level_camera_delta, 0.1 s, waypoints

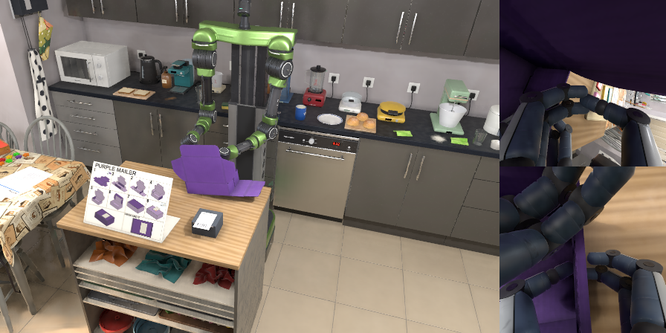R -276 1234 1826, -17 82 -55, -96 0 29, 9, tips 0 -19 127, 12 14 127, -12 2 129. L -310 1152 1783, -72 58 -39, -62 -78 -3, 0, tips 0 5 128, 12 -2 130, -12 3 127. Base. Camera 1249, 2 52 85, 100 -4 0

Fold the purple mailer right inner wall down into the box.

R501502499500500500491t500510496i500496499m500486492 L502509499499500501501t500497498i500500499m500495502 B500500500
